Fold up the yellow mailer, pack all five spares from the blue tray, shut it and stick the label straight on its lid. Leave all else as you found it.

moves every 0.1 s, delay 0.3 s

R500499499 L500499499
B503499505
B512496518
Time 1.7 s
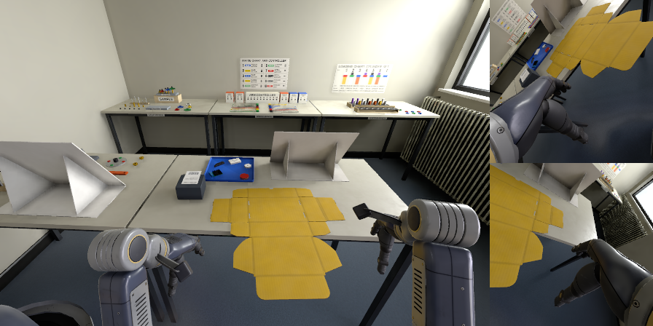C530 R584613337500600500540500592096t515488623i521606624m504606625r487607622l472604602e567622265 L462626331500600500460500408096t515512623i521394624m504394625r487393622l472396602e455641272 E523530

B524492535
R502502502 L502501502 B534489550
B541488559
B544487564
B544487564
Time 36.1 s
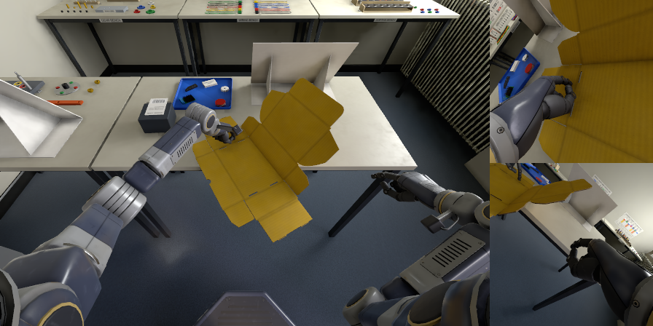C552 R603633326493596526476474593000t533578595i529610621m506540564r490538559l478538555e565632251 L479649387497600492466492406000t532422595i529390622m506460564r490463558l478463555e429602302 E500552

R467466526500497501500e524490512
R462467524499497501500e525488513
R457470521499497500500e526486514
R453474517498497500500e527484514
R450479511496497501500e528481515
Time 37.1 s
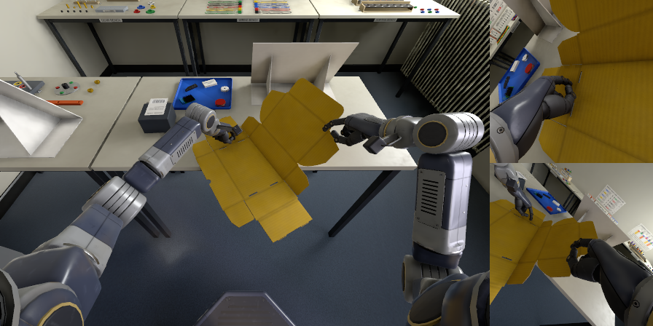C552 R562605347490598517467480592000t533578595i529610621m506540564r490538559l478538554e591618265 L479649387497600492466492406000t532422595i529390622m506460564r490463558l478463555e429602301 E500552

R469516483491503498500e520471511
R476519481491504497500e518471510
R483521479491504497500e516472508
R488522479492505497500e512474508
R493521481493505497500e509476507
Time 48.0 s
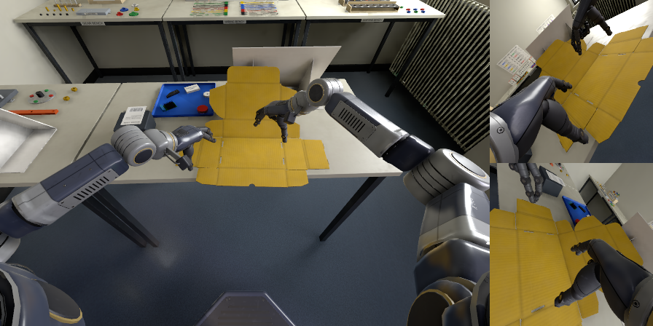C552 R521624382493600505424492564096t515487623i524606624m506606626r490540566l479539560e592581302 L464624358513597522448525418096t515512623i524395625m506394625r490460566l478461559e385589273 E500552

hold
hold
hold
hold
hold
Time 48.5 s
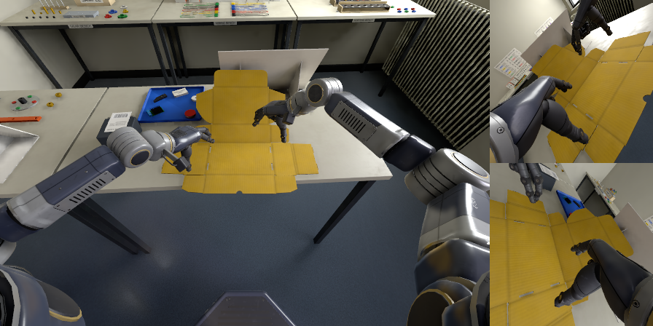C552 R521622381494600506424492564096t515487623i524606624m506606626r490540566l479539560e592580302 L464624357514596522449526418096t515512623i524395625m506394625r490460566l478461559e385589273 E500552

hold
hold
hold
hold
hold
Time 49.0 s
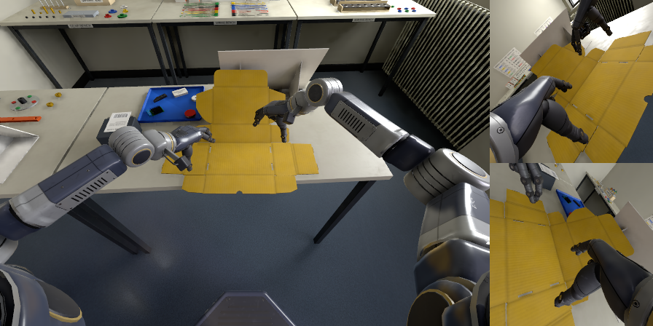C552 R521623381493600505424492564096t515487623i524606624m506606626r490540566l479539560e591580301 L464624357514597522449526418096t515512623i524395625m506394625r490460566l478461559e384589272 E500552

hold
hold
hold
hold
hold
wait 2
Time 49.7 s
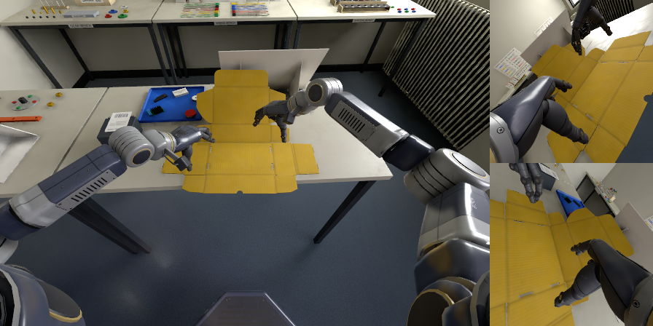C552 R521623382493600505424492564096t515487623i524606624m506606626r490540566l479539560e592580302 L464624357514597522449526418096t515512623i524395625m506394625r490460566l478461559e385589273 E500552

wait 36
R488510498500493500500t500511502i500495501m500495500 L507508489503498499500t500489502i500506501m500506501
R476522498500487500500 L514516478506497497500t500483502i500513501m500513501
R471526498500485500500i500494501 L516518475506496496500t500484501i500511500m500512500
R473525499501485500500t500505500i500494500m500496500 L515518475506496496500t500489500m500511500
R473526498501484500500t500504500m500496500 L516518475507496497500t500491500i500507499m500511500
R474525498500485501500i500496500m500496500 L516518476507496497500t500498500i500504500m500507500
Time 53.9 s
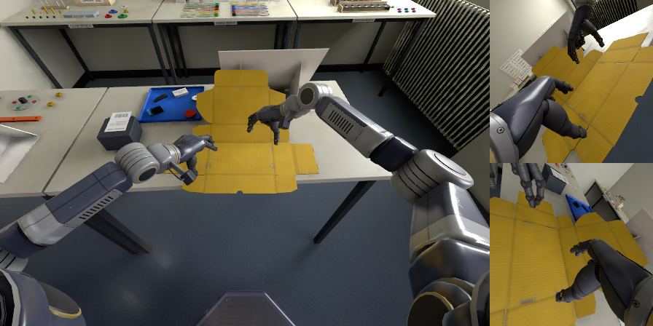C552 R515628381493600504418492556092t515495624i524602625m506602626r490540566l479539560e587583304 L467628353515595526451531418088t515504625i524402627m506400626r490460566l478461559e386596267 E500552

R477523499500487501500t500505500i500495500m500496500 L514518479506497497500t500488499i500505500m500503499r500500499
R481522499501489500500t500505500i500495500m500496500 L512519484505497498500t500498500i500502500m500503500r500501500
R489519499501493500500t500505500i500495500m500496500 L507521492504498498500i500505500m500504500r500501500
R496515499t500504500i500495500m500495500 L503522498503500498500t500494500i500505500m500505500r500500499
R499514499t500504500i500495500m500495500 L501523500502500499500t501481497i499510499m500509498r500500497l501499498
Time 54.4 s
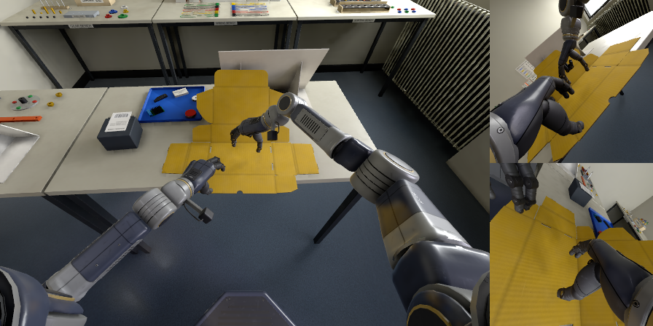C552 R500643381491600502405491529077t515503624i524593625m506596626r490540566l479539560e570589309 L476639340520589540461545420059t515487624i524413625m506414625r490460566l478461559e399617246 E500552

R501514499t500504500i500495500m501495500 L501521501502500499500t500502500i500501500m501500500r500499500l501500501
R502515498t500506500i500495500m501495500 L500514501m500498500
Ri500495500m500495500 Lr500500502
Rt500507501i500495500m500495500
Rt500507501i500495500m500495500
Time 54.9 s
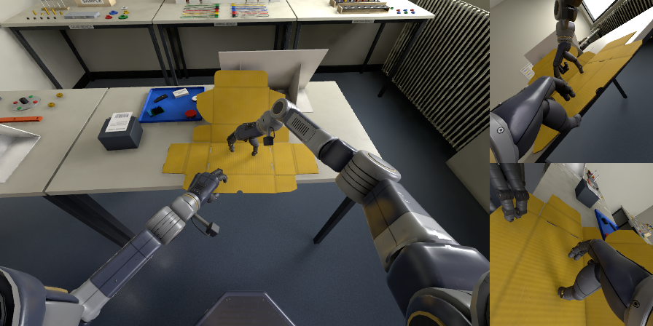C552 R497649383492600502404491525068t515505624i524586625m506590626r490540566l479539560e562590311 L477649340521587545463550422039t516476623i523422625m506422624r490460564l479461558e406622238 E500552

Ri500495500m500495500
Ri500495500m500495500
Ri500495500m500495500 L501499502
Ri500495500m500494500 L501500503
Rt499502501i500495500m500494500
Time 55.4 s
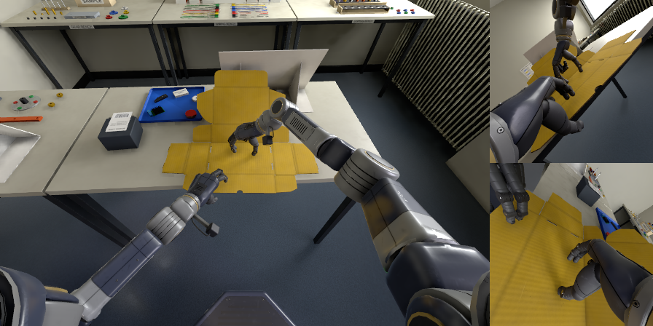C552 R498649383494600502403493525059t516505624i524578625m506581626r490540566l479539560e562589311 L477651341521587545463550422056t515489625i524418625m506418625r490460566l479461560e406622238 E500552

Ri500495500m500494500
Rt499502500i500495500m500494500
Ri500495500m500494500
Rt500502500i500495500m500494500
Ri500495500m500494500 L501499507
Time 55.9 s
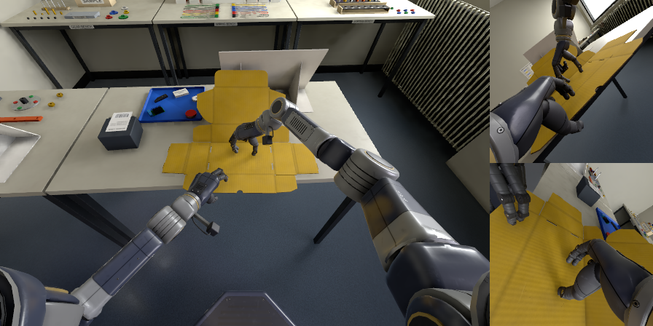C552 R497649383494600502403493525052t515505624i524570625m506573626r490540566l479539560e562589311 L477651341522587545463550422056t515489625i524418625m506418625r490460566l479461560e406622239 E500552

Ri500495500m500494500 L501498518
Ri500495500m500494500 L501490519
Ri500495500m500494500 L500479513
Ri500495500m500494500 L500473512499499501500t499495500
Ri500494500m500494500 L501471515497499502500t499492500
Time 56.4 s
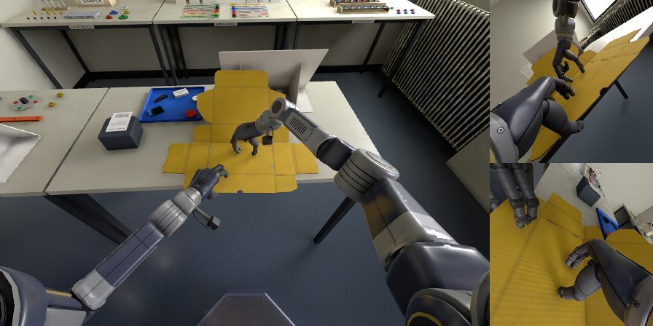C552 R497649383494600502403493525043t516505624i524562626m506563626r490540566l479539560e561589311 L478650346522587545463550422058t516491625i524418625m506418625r490460566l479461560e406622242 E500552

Ri500494500m500494500 L501474521495497502500t499490500e497491538
Ri500494500m500494500 L501479527493495503500t499489500e501491544
Rt501511501i499497499m500497499r500500499e503505497 L500486531492492504500t499488500e506489548
Rt502524498i498492496m499492495r500500497l500501498 L500492533490490504500t499488500
Rt504538494i497487494m499487492l501500497 L500498534489490504500t499488499
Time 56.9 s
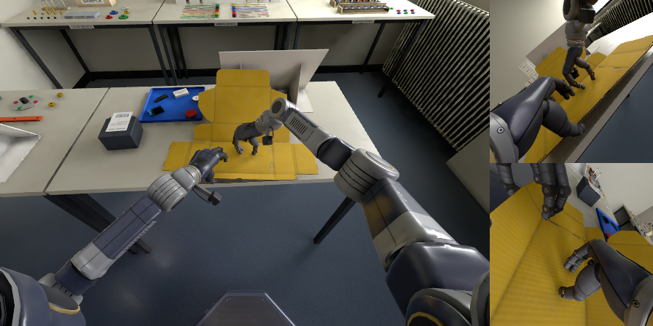C552 R498649383494600502403493525033t514506624i524554626m506554626r490540566l479539560e562589311 L477637354518590539464543417062t515495624i524418625m506418625r490460566l479461560e404619257 E500552

Rt505545488i496484492m498484490r500500497l501500497 L500504533488490504500t500487499
Rt506540489i497487495m500488494r500500497l501501497 L499510532487490503500t502488499
Ri498494497m500494497r500500497l501501497 L498515529486491503500t503490500
Rt505522492i498493496r500500497 L497520525489492503500t503491500
Rt506523491i498492495r500500497l500500498 L497525522493493502500t502492500
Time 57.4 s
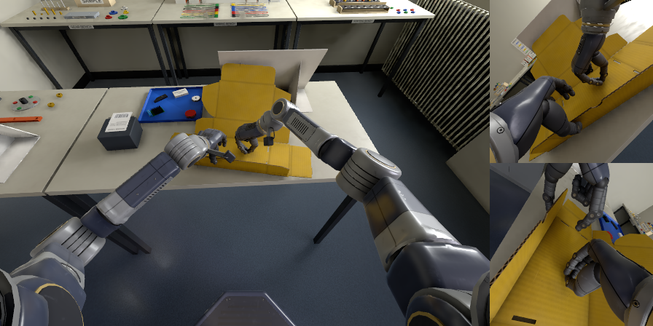C552 R498650383493600502403493525000t513534620i521540620m505541619r490540563l479539557e562589311 L476636370505598521477521405056t512489624i524418625m506418625r490460566l479461560e409611282 E500552

Rt506524491l500500498 L497522515496495501500t502494500
Ri498492496r500501497l500500498 L497513507t501497501
Rt506524490l500501498 Lt502496501e499500500
Rt506524490 Lt501496501
Rr500501499 Lt501497501
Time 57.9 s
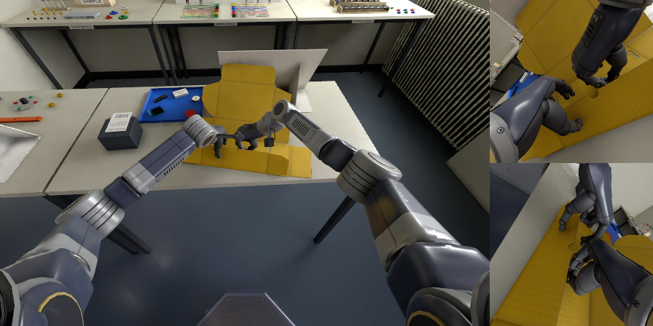C552 R498650383492600503404491525000t513536620i521541621m505542620r490540559l479540553e562590311 L476644380501600505488505401053t515486624i524418625m506418625r490460566l479461560e417605296 E500552

Ri498491495l500501499
Rr500501499
R498506499499506500500r499501499 Lt501497500
R499501501499514500500r499501499
R501497502499518500500
R502493505500517501500t506524489r500501500 Lt500497501
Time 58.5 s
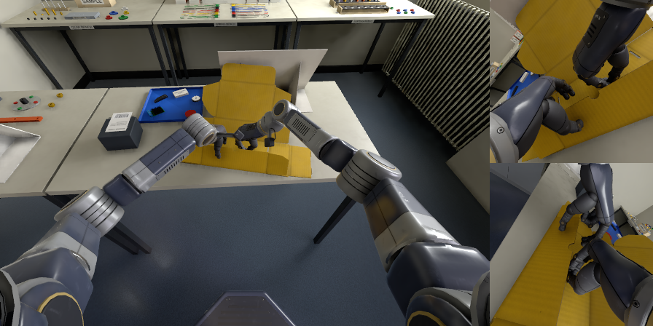C552 R498650383491600503404491525000t513536621i521542622m505542620r490542557l478542551e562590311 L476644381501600505488505401054t515487624i524418625m506418625r490460566l479461560e417603297 E500552

R504492513501512501500t502496504i503508503m501508505r500498507l501498506
R505496522500507500500t502501504r500498510l501497509
R503505521500503500500t501502503r500498509 Lt499498501
R502512514t500506501
R501511507t500507499i500499500m500499500 L498512502
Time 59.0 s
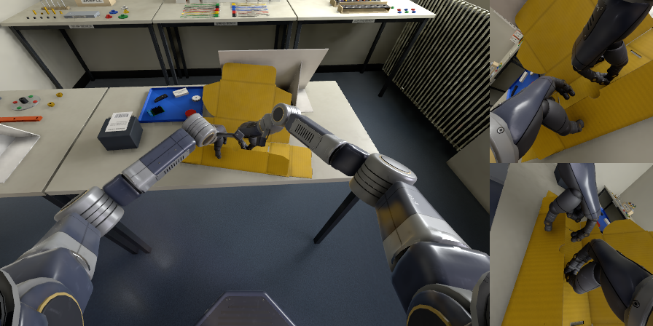C552 R499648386492600505414491550000t514536622i521544623m505543621r490542557l478541552e569590309 L476644380501600504488504401055t516488624i524418625m506418625r490460566l479461560e417603296 E500552

R501512502t500519493i498492497m499492496r500500498l500501499 L499515505t499498500
Rt501530485i496486494m499487492r500500497l501500497 L499519507t500498500
Rt502534482i495484492m499487491l501500497 L498522508
Rt503534481i494483491m499489492r500500497l501500497 L496521506
Rt504529483i494485492r500500497l501500497 Lt503492501
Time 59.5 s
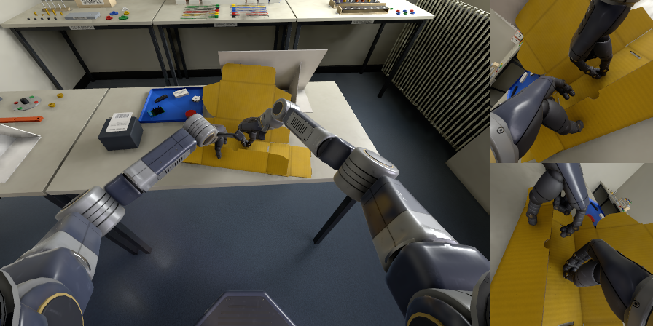C552 R500649393492600505415491552000t517539625i524550625m506549625r490540566l479539560e561589312 L477644382501600505488505401055t515488625i524418625m506418625r490460566l479461560e418603298 E500552

Lt503490501
Ri495484492m499491494r500500497l500500498 L496520502t503489501
Rr500501497l500500498 L496519502t503488501
L495511497502499500500t504487501
Rr500501498l500501498 L494501491503499500500t504486501
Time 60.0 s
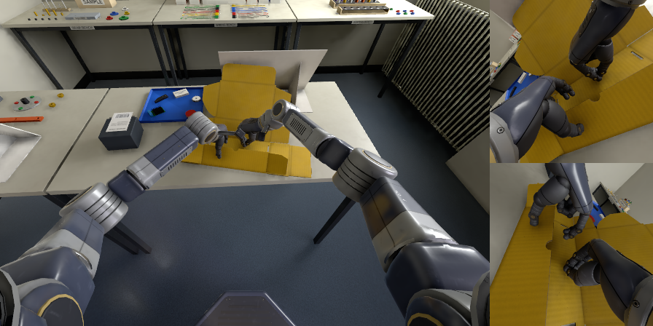C552 R500650394492600505415490552000t516547622i523549625m505543621r490540561l479539555e560589313 L477645384501600504488504401061t514494624i524418625m506418625r490460566l479461560e419603300 E500552

Ri495485492r500501498 L494495483506499499500t503488501
L493491476509500499500e482516474
Rr500501499l500501499 L492492471510500499500t501497500e482518469
Ri495485492r500501499 L492494470509500499500t500501500e485519466
Rl500501499 L491484475506500499500t499503500e488510477
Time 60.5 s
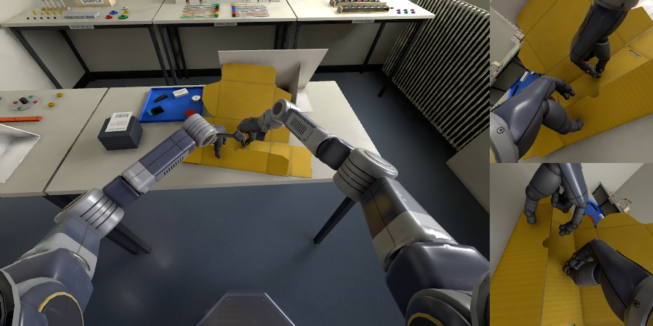C552 R500649393491600505415490552000t516547622i524547624m505543621r490541557l479540552e561589311 L476643379501600506489506401050t516483625i524418625m506418625r490460566l479461560e416605295 E500552

Rr499501499 L489470483t498507500e488497493
Rl500501500 L484462491498500501500t498507499e487487505
L481462495496500501500e487481510
Rr500501500 L487475498
hold
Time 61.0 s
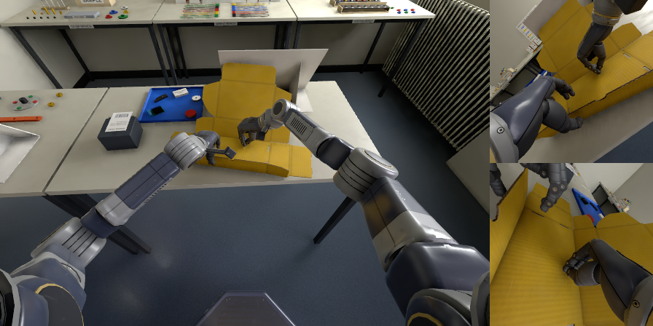C552 R500649393491600505415490552000t516548622i524547624m505543621r490542556l478541551e561589311 L472633366503598519489519403050t517483625i524418625m506418625r490460566l479461560e409611282 E500552

hold
hold
L500500500
hold
hold
L500501499
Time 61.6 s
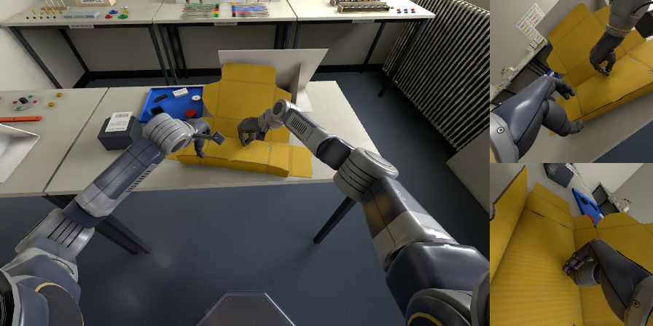C552 R500649393492600505415490552000t516548622i524547624m505543621r490543556l478542551e561589311 L466623364502599516489516402055t515488624i524418625m506418625r490460566l479461560e405606284 E500552

hold
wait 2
L487502494499511502500t500507500i500493500m500493500
L474503487499523503500t500516500i500484500m500485500
L468503484499527503500t500520500i500478499m500477500
L469503484499527503500t500518499e473490472
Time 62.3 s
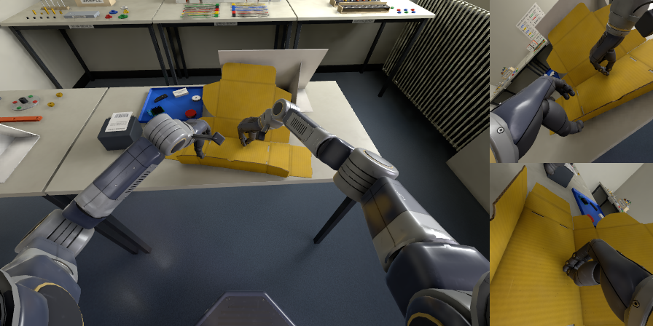C552 R500649393491599505415490552000t516548622i524547624m505543621r490543556l478542551e561589311 L466623363502599515486515402056t515488624i524418625m506418625r490460566l479461560e405606284 E500552

L470503485499527504500e476487476
L470503485499527504500i500498499e482488480
L469503485499527503500e486490484
L470504485499526503500e489491489
L472506487499525503500
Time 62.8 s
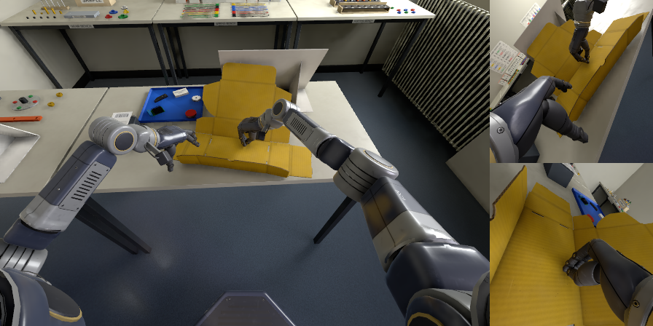C552 R500650393492600505415490552000t516548622i524547624m505543621r490543556l478542551e561589311 L449625355502599512440511421096t515511623i524395624m506394625r490460566l479461560e391602269 E500552

L475510490499522503500
L483522498500514502500
L491533506500506501500
L496536512e508508507
L498533517
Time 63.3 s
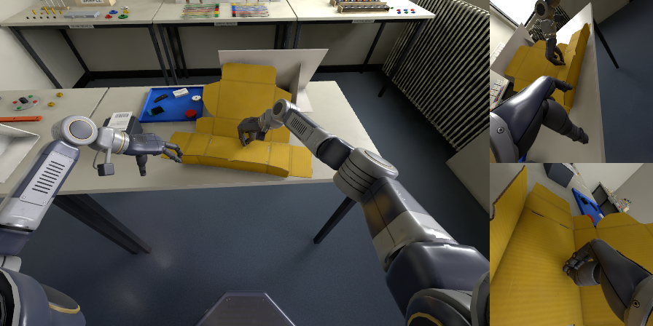C552 R500649393492600505415490552000t516548622i524547624m505543621r490543556l478542551e561589311 L434628348502599510412507453096t515512623i524398626m506394625r490460566l479461560e386598263 E500552

L499522522
L499511525
L500505526
L503503527500499501500
L508500527498496501500
